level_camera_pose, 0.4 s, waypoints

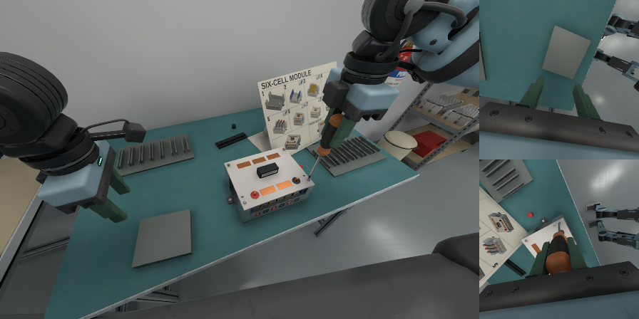R 201 220 275, 2 100 0, 11 0 -99, 29. L -232 284 152, 0 100 -1, 35 -1 -94, 52. Base. Head -9 47. Camera 476, 0 73 68, 100 0 0
R550555319502600500511500401029 L442571288500600499535499406052 B500500500 E500500

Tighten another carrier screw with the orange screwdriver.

R550555319502600500586498449000
